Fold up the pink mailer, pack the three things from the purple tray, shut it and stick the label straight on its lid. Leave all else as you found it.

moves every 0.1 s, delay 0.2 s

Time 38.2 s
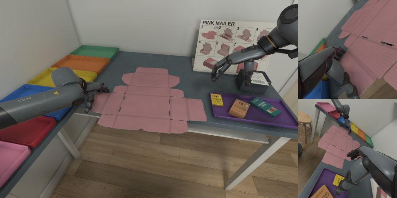C541 R581580365501600501406501535096t517487622i529606623m506607625r482607621e616554277 L439618379492600504468501405096t517533609i531376612m506375613r481383615e384564279 E509541

L500504499499504500500
L500503499499504500500
Lt499497502i500504503
L500503499499503500500
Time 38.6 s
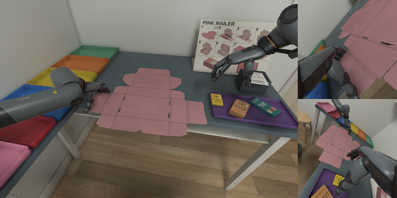C541 R581580365501600500406501535096t517487622i529606623m506607625r482607621e616554277 L439618379492600504464501407096t517533609i531376612m506375613r481383615e384563279 E509541

L500503499499503500500
Lt499498501i500504502
L500504500499502501500
hold
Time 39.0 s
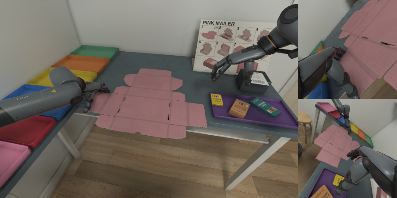C541 R581580365501600500406501535096t517487622i529606623m506607625r482607621e616554277 L439618379493600504462501408096t517532610i531376612m506375613r481383615e384563279 E509541

hold
L501501499t500499501i500502501
L501497499i500501500
L502493499t500501500i500499500m500499500r500499500
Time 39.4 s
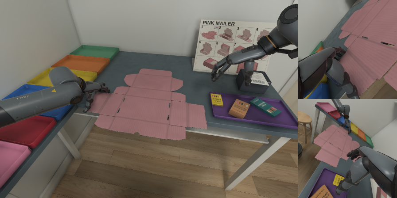C541 R581580365501600500406501535096t517487622i529606623m506607625r482607621e616554277 L439618379492600504461500408096t517532610i531376612m506376613r481383615e384563279 E509541

L502490499t500502498i500498498m500498498r500498499
L502489499t500505496i501493494m500495495r499493494
L502489499t500503497i501495495r499489490
L502491500m500496497
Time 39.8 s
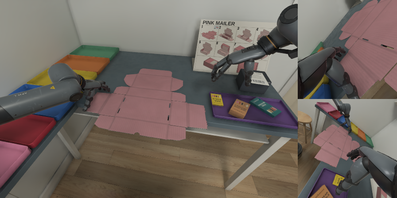C541 R581580365501600500406501535096t517487622i529606623m506607625r482607621e616554277 L440614378492600503460500408096t517534608i531374610m506374611r481381614e384561279 E509541

L501493500i500500499r499494495
L500496499
L500498499
hold
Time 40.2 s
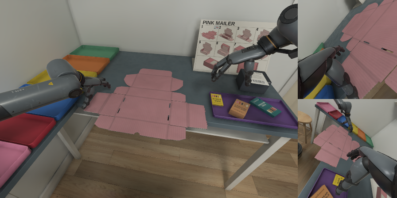C541 R581580365501600500406501535096t517487622i529606623m506607625r482607621e616554276 L440611378492600503460500408096t517535607i532371607m506370608r480371605e384560279 E509541

hold
L510496497499498499500t500496505i499504505m500506505r501506505
L520492493499497498500t500491508i499510509m500511509r501511509
L524492490499497497500t500488508i499511509m500512509r501512509
L526493488499496497500t500487507i498514509m500512508r501512508
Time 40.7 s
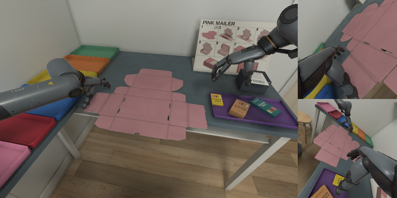C541 R581580365501600500406501535096t517487622i529606623m506607625r482607621e616554276 L443610377493600502462499408096t517533610i531373609m506373611r480374608e385561280 E509541

L529493487499496497500i499513509m500512508r501512508
L532494487499496497500i499512507m500512506r501511506
L533496488498495498500i499511505m500512504r501512504
L534497488498495498500t500498501i499512503m500512502r501513501
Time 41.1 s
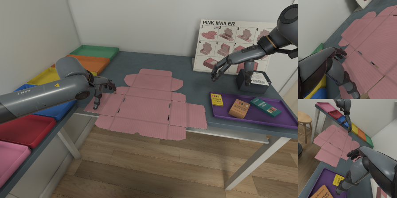C541 R581580365501600500406501535096t517487622i529606623m506607625r482607621e616554276 L455607372497600501467500405096t517520618i530389621m506388622r482389619e386563283 E509541

L537499488499496498500t500496502i499509502m500511501r501512500e513511517
L538501488500496499500t500493503i499509500m500512500r501511500e516512520
L539502488500496500500t500489504i499511500m500511500r501512500
L538502488500496500500t500488503i499511500m500511500r501510500
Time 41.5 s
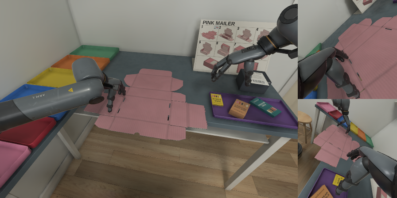C541 R581580365501600500406501535096t517487622i529606623m506607625r482607621e616555276 L471606367500600499474499403096t517516621i528402625m506403625r483404621e392569291 E509541

L533502490500496500500t500491501i500505500m500505500r500505500
L526506492500497500500t500490500i500505500m500505500r500503500
L518513495500498500500t500490500m500502500r500501500
L512517497t499489500
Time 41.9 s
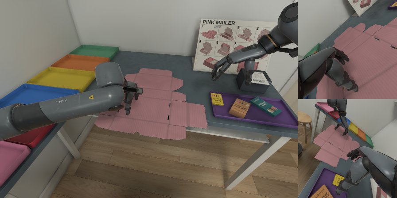C541 R581579365501600500406501535096t517487622i529606623m506607625r482607621e616554277 L486606362500600499481499402073t517503624i527413625m506414625r484415621e401574299 E509541

L506512498t500493501i500505500m500503500
Lt500500499i500501500m500501500
L500500500t500501500
Lt500492499i500503499m500502499
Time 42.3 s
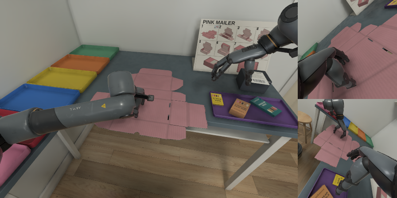C541 R581579365501600500406501535096t517487622i529606623m506607625r482607621e616554276 L491611361500600499482499402058t517492624i527418625m506417625r484416621e403577300 E509541

Lt500497500i500499500m500499500
Rt517509502i501507497m500503500r500501500 Li500498500
Rt548538497i502518491m500516497r499508497
Rt560569480i503530480m500529491r498520491
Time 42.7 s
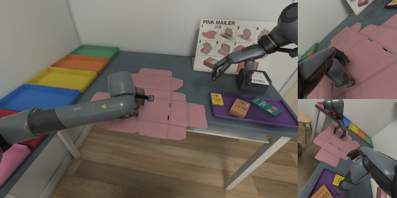C541 R581579365501600500406501535096t517487622i529606623m506607625r482607621e616554277 L491611361500600499482499402054t517489624i527418624m506417625r484416621e403577300 E509541

Rt540588460i503529477m500537482r497525486
Rt498583454i502518484m500529481r497527481
Rt479554469i501506493r498517486
Ri500504496m500507492r499510490
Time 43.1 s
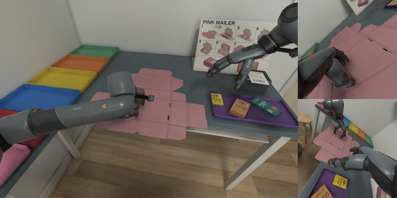C541 R581579365501600500406501535059t583564596i533637603m506642612r480629611e616554277 L491611361500600499482499402057t517490624i527416625m506416625r484416621e403577300 E509541

Rr499505495
Rt494503499
Rt499501499i500501498r500501499 L499500498 B502500500
Rt499501499i500501498 L499500494 B505500500
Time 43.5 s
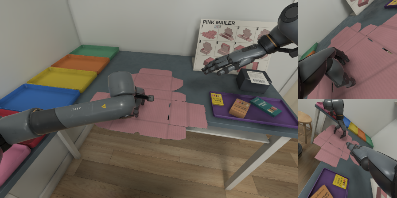C541 R581579365501600500406501535029t561602575i533643597m506653601r478644597e616554277 L491611361500600499482499402057t517490624i527416625m506416625r484416621e403577300 E509541

Rt499500500 L499501492 B508500500
Ri500501498 L498501490 B510500500
Ri500501498 L498500488 B512500500
Ri500502497 L498499487 B514500500
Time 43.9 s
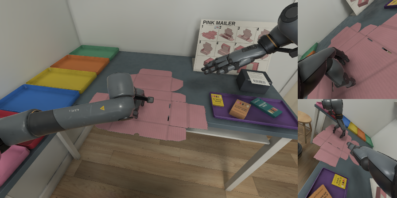C541 R581579365501600500406501535028t558603574i533642598m506653601r478644597e616554277 L491612358500600499482499402057t517490624i527416625m506416625r484416621e402577299 E509541

Ri500502497 L498500488 B514500500
L499501489 B512500500
L499500489 B510500500
L499499491e497496498 B508500500
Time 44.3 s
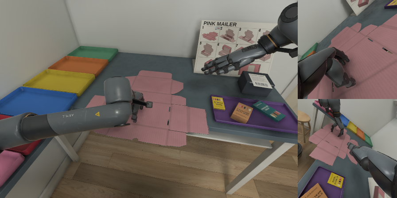C541 R581579365501600500406501535027t558603574i533640600m506653601r478644597e616554277 L490612353500600499482499402057t517490624i527416625m506416625r484416621e400577297 E509541

L499500495 B505500500
hold
hold
hold
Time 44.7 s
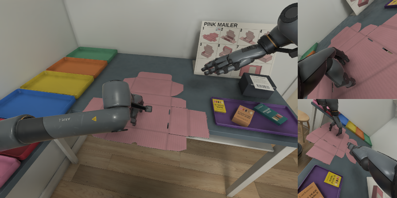C541 R581580365501600500406501535027t558603574i533640600m506653601r478644597e616554276 L489612350500600499482499402057t517490624i527416625m506416625r484416621e398577295 E509541

L500499500
hold
hold
hold
hold
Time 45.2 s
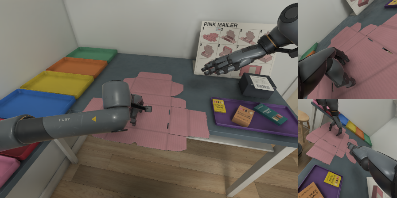C541 R581580365501600500406501535027t558603574i533640600m506653601r478644597e616554277 L489612350500600499482499402057t517490624i527416625m506416625r484416621e399577296 E509541

Le497486503
Le496474504
Le496472504
Le497474503
hold
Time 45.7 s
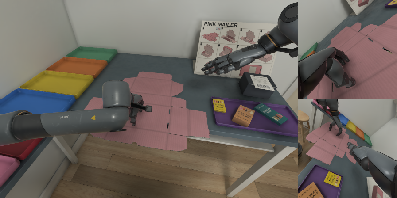C541 R581580365501600500406501535027t558603574i533640600m506653601r478644597e616554276 L489612350500600499482499402057t517490624i527416625m506416625r484416621e397568297 E509541

hold
hold
hold
R500506501500499501500 L500501500
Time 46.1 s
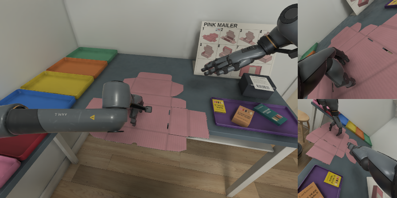C541 R581580365501600500406501535027t558603574i533640600m506653601r478644597e616554276 L489612350500600499482499402057t517490624i527416625m506416625r484416621e397565297 E509541

R500512502501499502500 L500502499
R500515502501499502500 L501503499
R501515502501498502500 L501503499
R501517502500498503500 L501503500
